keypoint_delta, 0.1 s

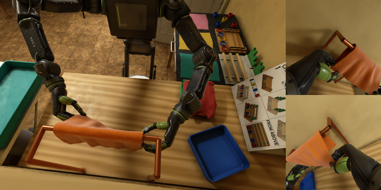R -226 495 208, 89 33 -31, -40 25 -88, 1, tips 16 41 123, 22 56 125, 4 58 125, -13 51 122, -28 53 110. L 6 507 127, -97 21 -14, -14 0 99, 26, tips 15 -26 124, 21 -67 125, 4 -67 126, -13 -68 122, -28 -70 110. Base. Camera 812, 0 86 52, 100 0 0

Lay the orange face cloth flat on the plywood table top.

R500500500498501496502499504t503526487i498485494m500492496r500500500l500500500 L489501501500498505501499496t500501500i500500500m500500500r500500500l500500500 B500500500
